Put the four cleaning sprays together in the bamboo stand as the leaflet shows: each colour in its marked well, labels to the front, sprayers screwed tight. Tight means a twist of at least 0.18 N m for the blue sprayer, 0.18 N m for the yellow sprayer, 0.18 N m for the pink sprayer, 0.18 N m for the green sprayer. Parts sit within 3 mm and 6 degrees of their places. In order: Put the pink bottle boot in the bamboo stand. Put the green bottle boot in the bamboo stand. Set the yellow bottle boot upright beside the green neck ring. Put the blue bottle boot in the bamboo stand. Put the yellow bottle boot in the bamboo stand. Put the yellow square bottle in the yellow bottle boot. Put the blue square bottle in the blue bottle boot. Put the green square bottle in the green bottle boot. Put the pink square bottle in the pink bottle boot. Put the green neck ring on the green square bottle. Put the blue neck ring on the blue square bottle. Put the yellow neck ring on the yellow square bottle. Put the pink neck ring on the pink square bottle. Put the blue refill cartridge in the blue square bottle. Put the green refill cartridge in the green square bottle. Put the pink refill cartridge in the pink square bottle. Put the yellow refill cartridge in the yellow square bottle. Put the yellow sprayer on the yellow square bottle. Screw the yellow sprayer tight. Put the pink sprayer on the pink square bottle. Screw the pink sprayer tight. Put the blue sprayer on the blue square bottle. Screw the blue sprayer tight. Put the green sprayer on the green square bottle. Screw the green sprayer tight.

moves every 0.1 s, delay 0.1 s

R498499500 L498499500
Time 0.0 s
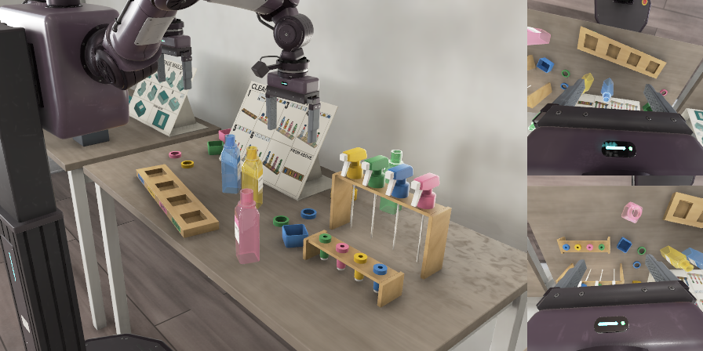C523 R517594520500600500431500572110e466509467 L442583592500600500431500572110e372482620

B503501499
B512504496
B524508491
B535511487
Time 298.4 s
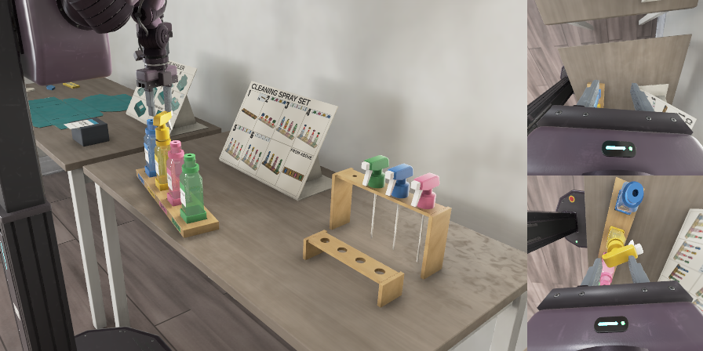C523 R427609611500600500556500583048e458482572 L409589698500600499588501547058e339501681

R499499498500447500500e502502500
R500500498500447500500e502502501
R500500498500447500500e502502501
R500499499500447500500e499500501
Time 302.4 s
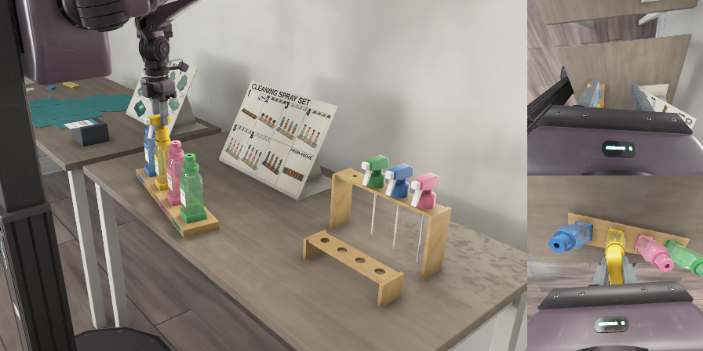C523 R427617611501600500564500423023e477512570 L409589698500600499588500547058e339501681

R500500498499519501500
R499500497499512500500
hold
R499500498499503500500
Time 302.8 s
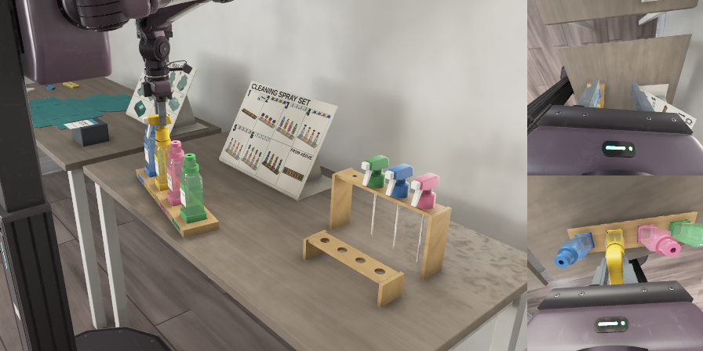C523 R427617611501600500543500410023e478515570 L409589698500600499588501547058e339501681

hold
hold
R500500498500501501527
hold
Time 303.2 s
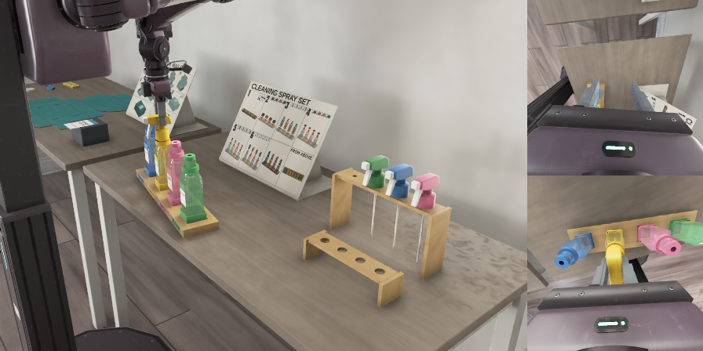C523 R427617611500600500543500410023e478516570 L409589698500600499588501547058e339501681

R499500498
hold
hold
hold
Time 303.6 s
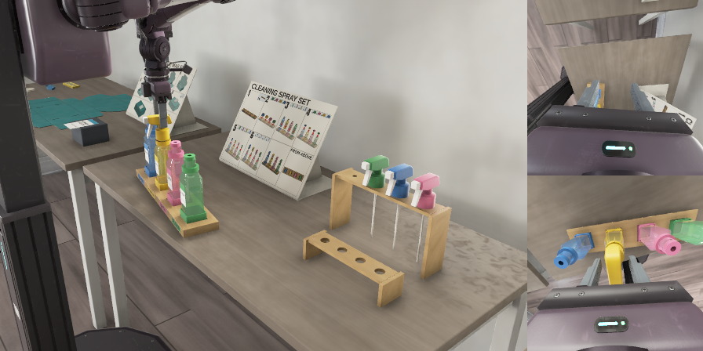C523 R427617611500600500542500409050e478516570 L409589698500600499588501547058e339501681

R500497499
R500485498
R501471498
R509466496e502472488
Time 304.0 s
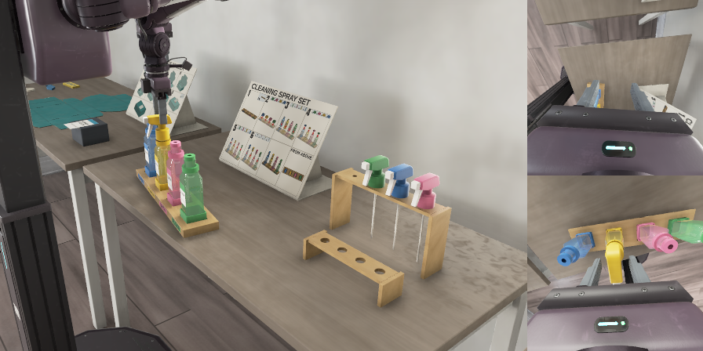C523 R427610611500600500542500409050e479512568 L409589698500600499588501547058e339501681

R520468494499499500500e503463481
R533477491500497500500e509473472
R544488489500497500500
R550498488500497500500
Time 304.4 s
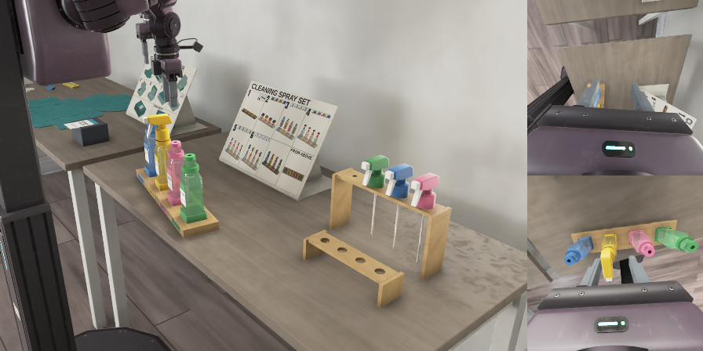C523 R438601609500600500544500410050e481502560 L408589698500600499588500547058e339501681

R551504488500497500500
R550506488500497500500
R549506488500497500500
R549507488500496500500
